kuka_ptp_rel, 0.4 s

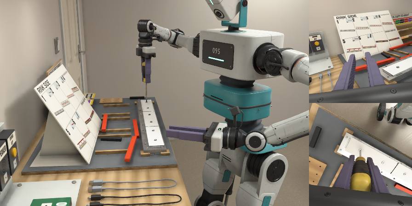R joints 94 100 -73 131 -76 106 -146, 263 -409 154, 0 0 -100, 1 100 0, 29. L joints 0 83 -36 120 -134 -27 16, 465 213 130, 69 -72 0, -72 -69 0, 24. Torso joints 397. Base. Camera 972 1128 531, -42 -86 -28, -90 44 -1

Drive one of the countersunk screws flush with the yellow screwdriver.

R: PTP_REL {A1 3.52, A2 -0.66, A3 -1.93, A4 -0.52, A5 0.56, A6 1.78, A7 -17.13}
R: GRIP(18.7)
L: PTP_REL {A1 -0.40, A2 -0.16, A3 0.41, A4 -0.06, A5 -0.27, A6 0.06, A7 0.16}
